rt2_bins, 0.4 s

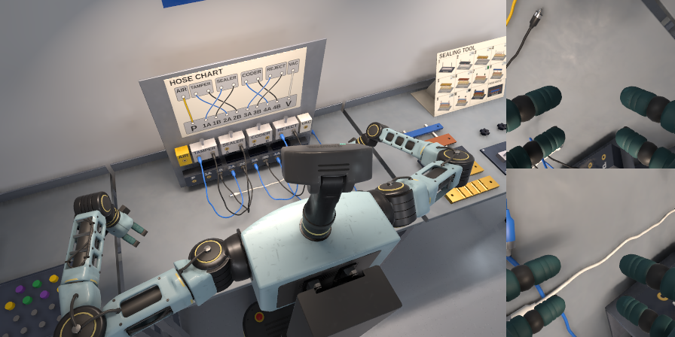R 454 -342 72, 15 55 -82, 19 80 57, 40, tips 19 -28 113, 19 28 113, -19 28 112, -19 -28 113. L 330 460 222, 9 -12 -99, 76 65 -1, 40, tips 19 28 113, 19 -28 113, -19 -28 112, -19 28 112. Base. Camera -204 205 1115, 58 -16 -80, -32 -95 -4

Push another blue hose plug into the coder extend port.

0 96 111 117 49 156 86 163 128 128 128 128 128 128 128 128 128 128 128 128 128 128 128 128 128 128 162 128 128 128 128 128 128 128 128 128 128 128 128 128 128 128
